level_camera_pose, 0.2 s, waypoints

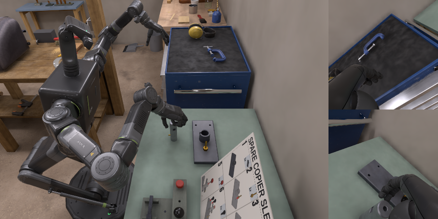R 3 702 741, 0 100 8, 99 -2 16, 47, tips 15 16 125, 23 77 126, 7 77 125, -10 40 66, -21 39 59. L -73 558 1280, 0 100 0, -100 0 4, 96, tips 15 12 123, 21 -106 124, 4 -106 125, -13 -107 122, -28 -104 102. Base. Camera 1617, -4 64 77, 100 6 0
R501675435500600508599498516047t500500500i500500500m500500500r500500500l500500500 L482640570500600500400500504096t500500500i500500500m500500500r500500500l500500500 B500500500

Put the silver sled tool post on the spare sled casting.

R501675435500600501598500518048t501500500i500501500l501500499 L482639570500600500400500504096
